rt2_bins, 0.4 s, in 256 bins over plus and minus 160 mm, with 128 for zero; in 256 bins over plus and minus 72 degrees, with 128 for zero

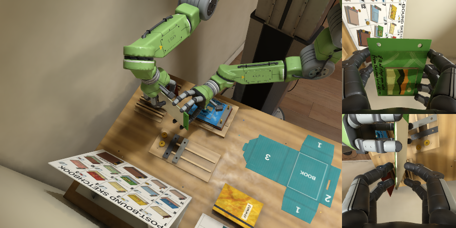R 496 -130 242, -19 1 -98, 98 -6 -19, 19, tips 19 -18 147, 18 18 146, -18 18 146, -18 -18 146. L 501 -56 192, 99 -8 10, -10 1 100, 102, tips 18 60 147, 18 -59 147, -18 -59 147, -18 59 147. Base. Camera 779 252 1014, -28 -36 -89, -66 75 -9

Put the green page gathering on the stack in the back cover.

0 128 123 128 128 128 128 215 128 128 128 128 128 128 128 128 128 128 128 128 129 137 122 128 128 128 78 128 128 128 128 128 128 128 128 128 128 128 128 128 128 128
